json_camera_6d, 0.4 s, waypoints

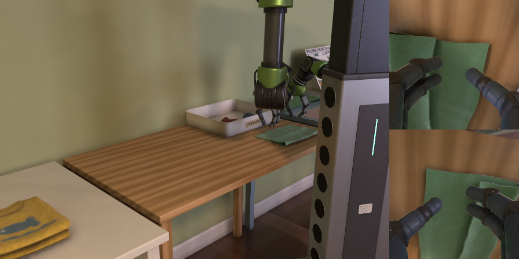R 473 -75 1882, 6 96 27, 83 10 -55, 28, tips 0 -23 146, 12 22 146, -12 22 147. L 318 -30 1749, 6 96 26, -66 -15 73, 28, tips 0 23 146, 12 -22 147, -12 -22 147. Base. Camera 589, -1 -95 -31
{"right": {"position": [0.473, -0.075, 1.882], "rotation": [0.557, -0.261, 0.788, 0.828, 0.101, -0.552], "gripper": 0.028, "thumb": [0.000, -0.023, 0.146], "index": [0.012, 0.022, 0.146], "middle": [-0.012, 0.022, 0.147]}, "left": {"position": [0.318, -0.030, 1.749], "rotation": [-0.745, 0.218, -0.631, -0.664, -0.153, 0.732], "gripper": 0.028, "thumb": [0.000, 0.023, 0.146], "index": [0.012, -0.022, 0.147], "middle": [-0.012, -0.022, 0.147]}, "base": [0.000, 0.000, 0.000]}

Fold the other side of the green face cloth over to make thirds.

{"right": {"position": [0.447, -0.093, 1.912], "rotation": [0.557, -0.261, 0.789, 0.826, 0.068, -0.560], "gripper": 0.028, "thumb": [0.000, -0.023, 0.146], "index": [0.012, 0.022, 0.147], "middle": [-0.012, 0.023, 0.146]}, "left": {"position": [0.292, -0.047, 1.778], "rotation": [-0.745, 0.217, -0.631, -0.663, -0.130, 0.737], "gripper": 0.027, "thumb": [0.000, 0.023, 0.146], "index": [0.012, -0.022, 0.147], "middle": [-0.012, -0.022, 0.147]}, "base": [0.000, 0.000, 0.000]}
